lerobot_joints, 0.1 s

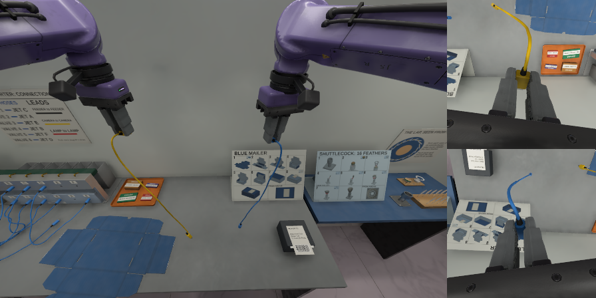R joints 162 17 40 83 12 -111 56, 462 -126 574, 4 1 -100, -27 96 0, 13. L joints 168 23 22 81 11 -114 44, 482 267 583, 4 0 -100, 17 99 1, 17. Torso joints 838. Base. Head 0 38. Camera 136 -1 787, 79 0 -62, 0 -100 0
{"right_j1.pos": 162.5, "right_j2.pos": 16.9, "right_j3.pos": 40.3, "right_j4.pos": 83.3, "right_j5.pos": 11.6, "right_j6.pos": -111.1, "right_j7.pos": 56.0, "right_grip.pos": 14, "left_j1.pos": 168.2, "left_j2.pos": 22.9, "left_j3.pos": 22.0, "left_j4.pos": 81.1, "left_j5.pos": 11.3, "left_j6.pos": -113.8, "left_j7.pos": 43.9, "left_grip.pos": 18, "t1.pos": 838.0, "forward.pos": 0.0, "left.pos": 0.0, "turn_left.pos": 0.0, "pan.pos": 0.0, "tilt.pos": 38.1}

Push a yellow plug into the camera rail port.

{"right_j1.pos": 162.3, "right_j2.pos": 17.4, "right_j3.pos": 41.4, "right_j4.pos": 82.5, "right_j5.pos": 11.7, "right_j6.pos": -112.8, "right_j7.pos": 58.8, "right_grip.pos": 0, "left_j1.pos": 168.7, "left_j2.pos": 22.0, "left_j3.pos": 20.7, "left_j4.pos": 79.7, "left_j5.pos": 13.6, "left_j6.pos": -115.9, "left_j7.pos": 46.9, "left_grip.pos": 0, "t1.pos": 838.3, "forward.pos": 0.0, "left.pos": 0.0, "turn_left.pos": 0.0, "pan.pos": 0.0, "tilt.pos": 38.1}
